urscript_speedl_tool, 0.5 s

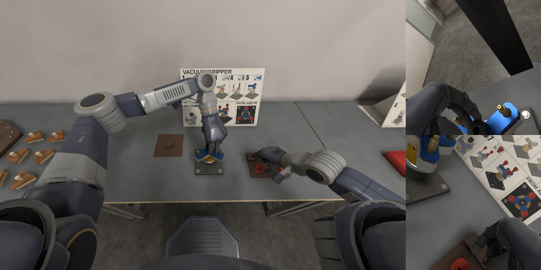R 244 525 245, 0 100 0, -39 0 92, 27, tips 15 18 124, 15 76 126, 6 44 74, -10 40 66, -22 39 59. L 27 450 293, 1 100 0, -34 0 94, 23, tips 15 -27 124, 23 -65 125, 5 -64 125, -10 -43 56, -22 -42 51. Base. Head 0 52. Camera 590, 0 79 61, 100 0 0

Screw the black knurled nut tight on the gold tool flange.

speedl(in_tool([-0.001, 0.000, 0.000, 0.00, 0.00, 0.00]), a=5) # right
rq_move(184) # right
set_thumb([0.000, 0.000, 0.000]) # right
set_index([0.000, 0.000, 0.000]) # right
set_middle([0.000, 0.000, 0.000]) # right
set_ring([0.000, 0.000, 0.000]) # right
set_little([0.000, 0.000, 0.000]) # right
speedl(in_tool([0.002, 0.001, -0.011, -0.01, 0.00, -0.40]), a=5) # left
rq_move(168) # left
set_thumb([-0.003, 0.041, 0.007]) # left
set_index([0.002, -0.021, 0.004]) # left
set_middle([0.000, -0.018, 0.004]) # left
set_ring([0.000, 0.000, 0.000]) # left
set_little([0.000, 0.000, 0.000]) # left
set_base([0.000, 0.000, 0.000])
set_head([0.00, 0.00])
